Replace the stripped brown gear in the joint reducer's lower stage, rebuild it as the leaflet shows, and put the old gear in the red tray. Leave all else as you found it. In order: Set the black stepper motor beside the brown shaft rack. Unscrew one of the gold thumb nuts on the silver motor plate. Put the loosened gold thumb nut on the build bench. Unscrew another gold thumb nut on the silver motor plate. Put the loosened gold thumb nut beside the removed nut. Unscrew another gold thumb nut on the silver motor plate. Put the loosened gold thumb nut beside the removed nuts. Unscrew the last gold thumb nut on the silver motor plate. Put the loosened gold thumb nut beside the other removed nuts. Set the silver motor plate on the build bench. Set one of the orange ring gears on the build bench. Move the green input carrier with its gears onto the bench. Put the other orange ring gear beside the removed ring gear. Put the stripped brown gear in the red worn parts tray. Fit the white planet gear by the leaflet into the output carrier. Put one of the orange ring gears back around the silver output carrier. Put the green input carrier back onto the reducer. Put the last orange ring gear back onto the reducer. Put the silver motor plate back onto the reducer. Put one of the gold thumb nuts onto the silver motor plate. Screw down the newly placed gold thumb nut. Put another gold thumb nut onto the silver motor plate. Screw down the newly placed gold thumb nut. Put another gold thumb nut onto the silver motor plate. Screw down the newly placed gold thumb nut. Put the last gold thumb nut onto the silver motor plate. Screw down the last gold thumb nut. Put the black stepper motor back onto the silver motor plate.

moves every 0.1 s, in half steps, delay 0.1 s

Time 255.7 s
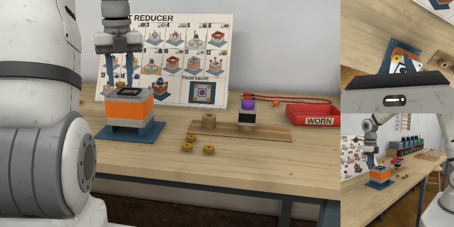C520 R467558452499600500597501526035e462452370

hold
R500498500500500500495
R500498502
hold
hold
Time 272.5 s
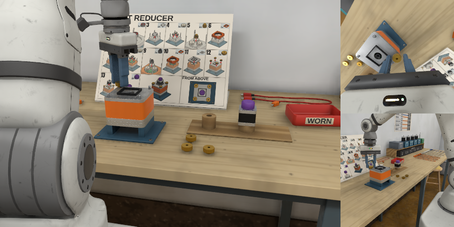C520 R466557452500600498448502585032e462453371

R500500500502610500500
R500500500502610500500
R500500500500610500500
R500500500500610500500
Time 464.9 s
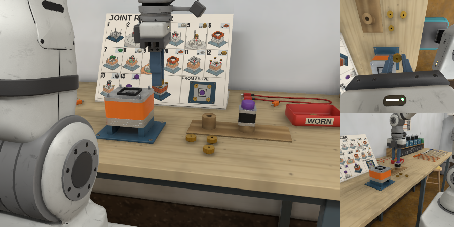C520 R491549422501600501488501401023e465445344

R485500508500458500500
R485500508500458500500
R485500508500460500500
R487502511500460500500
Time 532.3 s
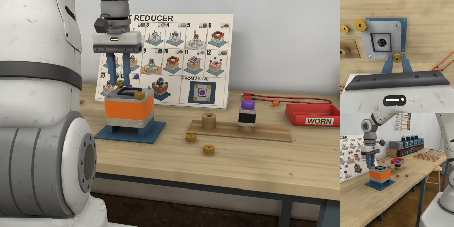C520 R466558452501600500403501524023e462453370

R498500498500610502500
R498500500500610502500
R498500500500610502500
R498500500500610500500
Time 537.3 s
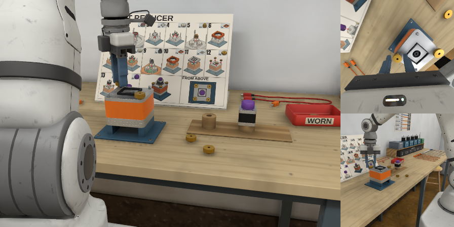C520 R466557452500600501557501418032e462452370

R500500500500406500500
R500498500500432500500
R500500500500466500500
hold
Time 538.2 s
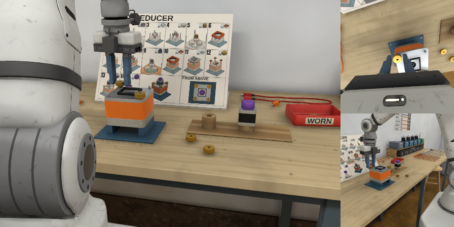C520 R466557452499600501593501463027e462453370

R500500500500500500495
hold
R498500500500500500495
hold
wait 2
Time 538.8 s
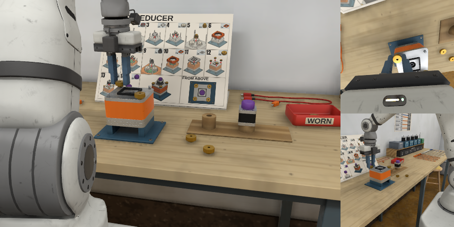C520 R466557452499600501593501463024e462453370

hold
R498500500500534500500
R498500500500568500500
R498502500500592500500
R498502500500604500500
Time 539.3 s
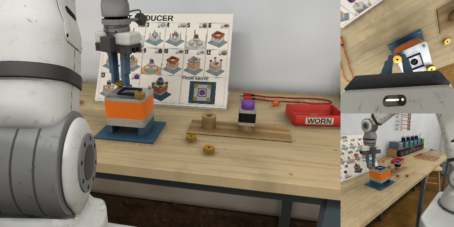C520 R466557452500600501578501438024e462453370

R498502500500610500500
R496502500500612500500
R496502502500612500500
R496502502500612500500
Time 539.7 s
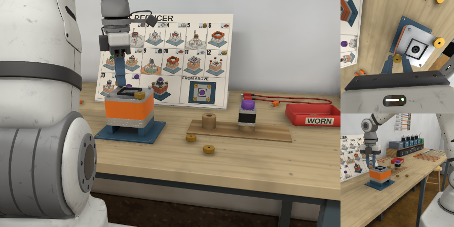C520 R466557451501600501513501401024e462453370

R496502502500610500500
R496502502502610500500
R496502504502612500500
R498502504502612500500
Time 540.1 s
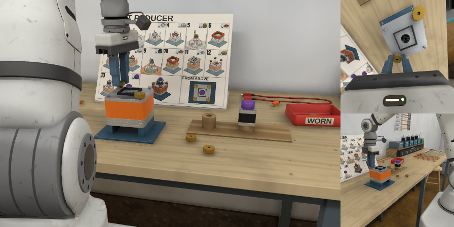C520 R466557451502600500440501420024e462453370

R498502504502612502500
R497502506502612500500
R497502506502612500500
R499502506502612500500
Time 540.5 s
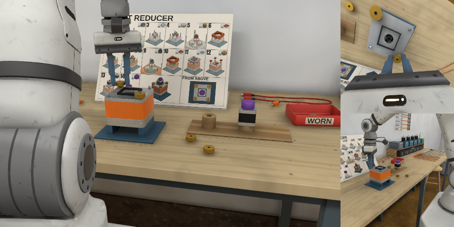C520 R466557451502600499401501485024e462453371

R499502506502612500500
R499502506502612500500
R501502506502610500500
R501502506502610500500
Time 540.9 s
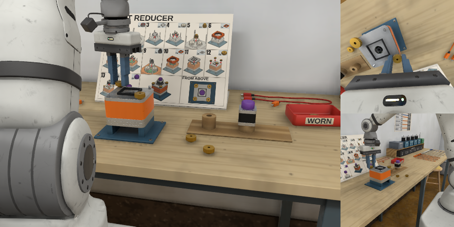C520 R466557452500600498419501559024e462453371

R501502506502612500500
R502502504502612500500
R504502504500612498500
R504502504500612498500
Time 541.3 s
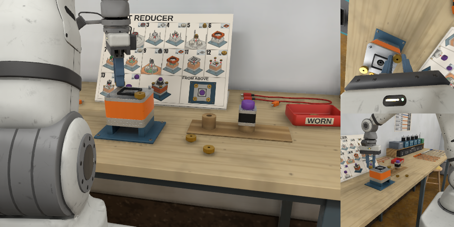C520 R466557452499600498483501599024e462453370

R504502502502612498500
R504502502502612500500
R504502502500612500500
R504502500500610500500
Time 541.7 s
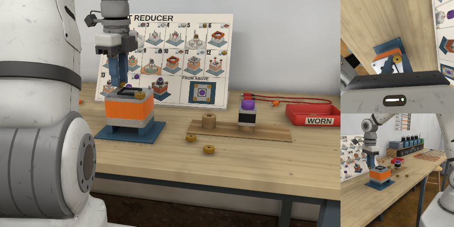C520 R466557452498600499558501582024e462452370

R502502500500600498500
R502502500500586498500
R502502500500552498500
R500502500500520500500
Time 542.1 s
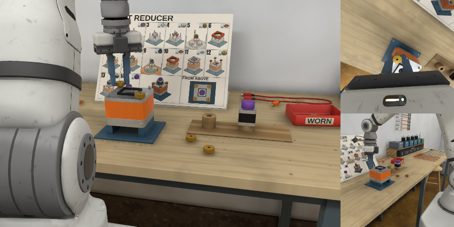C520 R466557452499600500595501530024e462452370

R500502500500504500500
hold
hold
R500502500500500500514
R500502500500500500508
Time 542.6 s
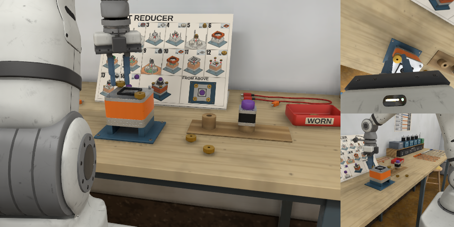C520 R466557452499600500597501526024e462452370

hold
hold
R500500500500494500500
R500498500500466500500
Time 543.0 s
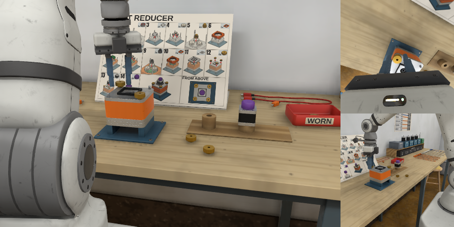C520 R466558452499600500597501526032e462453370

R500498500500436500500
R500500500500410500500
R500500498500398500500
R500500498500392500500
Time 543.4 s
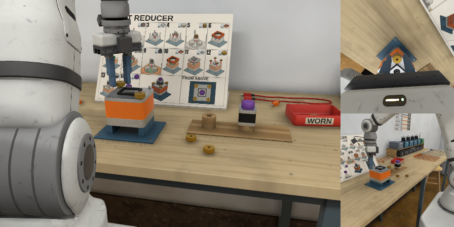C520 R466558452499600500573501568032e462453370

R500498500500390500500
R500498500500390500500
R500500500500390500500
R500500500500390500500
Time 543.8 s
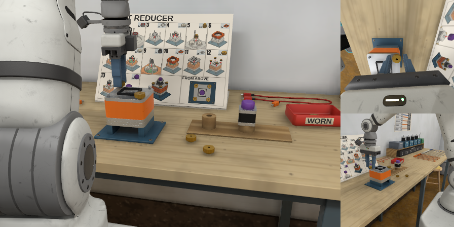C520 R466558452499600499505501600032e462453370

R500500500500390500500
R500500500500390500500
R500500500500390500500
R500500500500390500500
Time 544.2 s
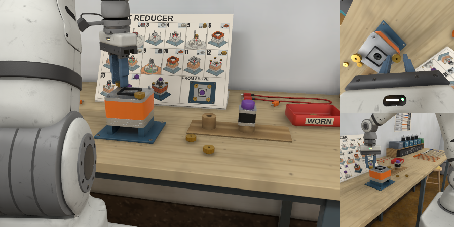C520 R466558452500600499434501575032e462453371

R500500500500390500500
R500498498500390500500
R502498498500390500500
R502500500500390500500
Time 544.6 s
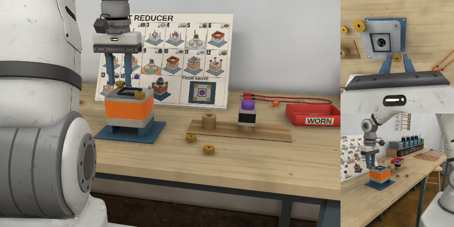C520 R466557452501600500400501507032e462453371

R500500500500390500500
R500500500500390498500
R500498500500390498500
R500498500500390500500
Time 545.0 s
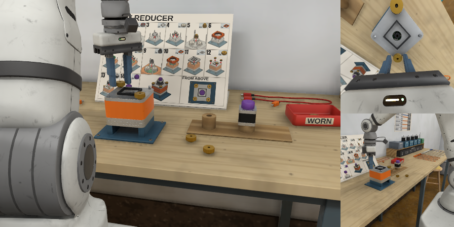C520 R466558452501600500424501435032e462453371

R500498500500390500500
R500500498500390500500
R498500498500390500500
R498500500500390500500
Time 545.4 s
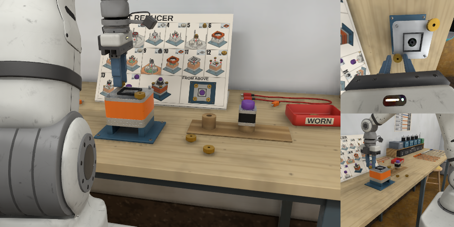C520 R466557452501600501492501400032e462453371

R500498500500390500500
R500500500500390500500
R500500500500392500500
R500500500500400500500
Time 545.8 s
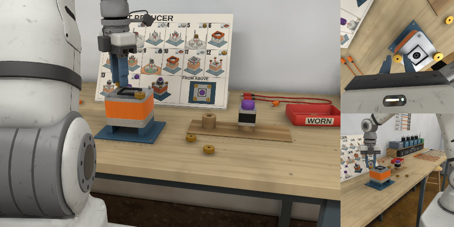C520 R466557452500600501564501423032e462452370

R500498500500416500500
R500498500500448500500
hold
hold
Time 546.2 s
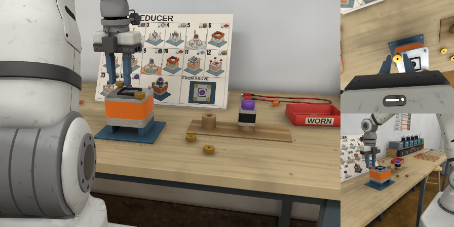C520 R466557452499600501593501463032e462452370

hold
R500500500500500500495
hold
hold
R500500498500502500495
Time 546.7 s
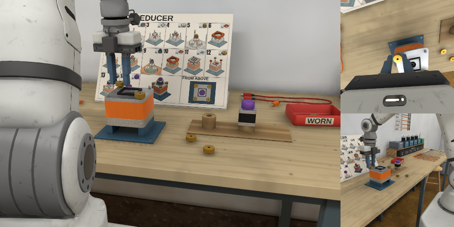C520 R466557452499600501593501463027e462452370

hold
R498500500500500500495
hold
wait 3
R500500500500532500500
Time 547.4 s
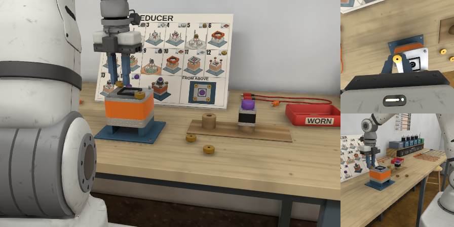C520 R466557452500600501593501463024e462452370

R500500500500566500500
R500500500500592500500
R500500500500604500500
R500500500500610500500
